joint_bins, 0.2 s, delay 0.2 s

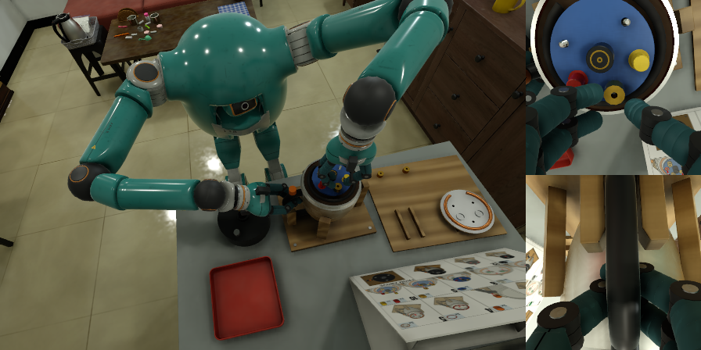R joints 101 54 -70 107 107 -34 -116, 484 98 131, 1 84 -54, -100 1 0, 0, tips 0 13 138, 12 -1 141, -12 -4 142. L joints 148 70 -104 94 -57 88 118, 513 193 248, -3 -5 -100, 34 94 -5, 15, tips 0 17 146, 12 -16 146, -12 -16 146. Torso joints 376. Base. Camera 798 20 784, -54 1 -84, 19 97 -11

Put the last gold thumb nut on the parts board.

128 128 128 128 128 128 128 0 128 128 128 128 128 128 128 128 128 129 126 122 129 128 124 126 31 128 128 128 128 128 128 128 128 128 128 128 128 128
